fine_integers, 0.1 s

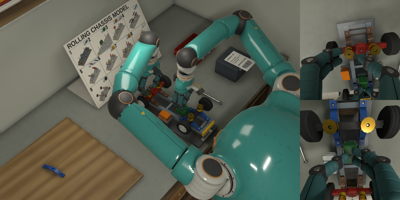R 390 -53 111, 1 1 -100, -8 100 1, 6, tips 0 -11 146, 12 12 147, -12 11 147. L 528 -14 131, 0 0 -100, -12 -99 0, 31, tips 0 24 145, 12 -24 147, -12 -24 147. Base. Camera -257 808 1315, 46 -49 -74, -73 -68 -1
39011,-5274,11075,-1290,31316,87,571,0,-1138,14556,1151,1161,14689,-1152,1124,14705,52809,-1353,13128,-31334,1893,-46,3087,0,2443,14547,1152,-2354,14669,-1152,-2354,14699,0,0,0

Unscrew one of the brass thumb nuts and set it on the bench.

39031,-5368,9843,-1281,31385,42,2092,0,-1935,14855,1151,2281,15077,-1151,1493,14874,52817,-1226,13038,-30094,8988,-54,3090,0,2406,14571,1151,-2365,14664,-1152,-2406,14687,-10,5,3
